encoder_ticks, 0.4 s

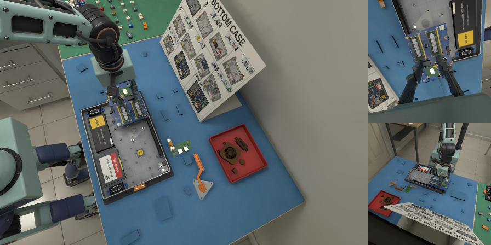R joints 10 18 23 111 -8 52 -69, 460 75 63, 1 1 -100, -100 7 -1, 43. Torso joints 229. Camera 451 -280 632, 24 30 -92, 89 -45 8
2160,2248,2307,3312,1958,2642,1260,43,229

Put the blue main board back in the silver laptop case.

2293,2209,2264,3365,1985,2629,1079,33,229
